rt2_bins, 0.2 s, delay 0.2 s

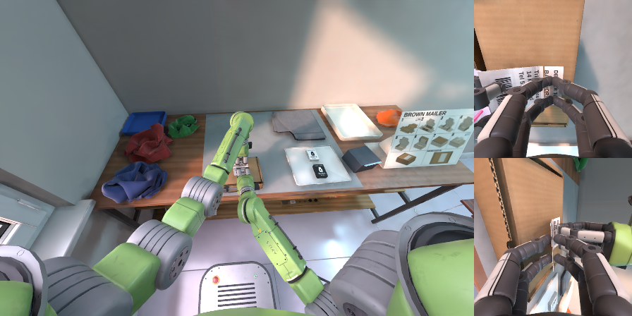R 514 -59 101, 88 3 -48, 48 1 88, 1, tips 18 -8 146, 18 9 146, -18 8 146, -18 -8 146. L 593 -57 84, 1 1 -100, 100 3 1, 0, tips 18 4 146, 18 -6 146, -18 -4 146, -18 6 146. Base. Head -4 52. Camera 107 -6 742, 61 -4 -79, -7 -100 0

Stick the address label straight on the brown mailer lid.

0 127 128 128 128 128 128 245 128 128 128 128 128 128 128 128 128 128 128 128 128 128 128 128 128 128 255 128 128 128 128 128 128 128 128 128 128 128 128 128 128 128 128 128
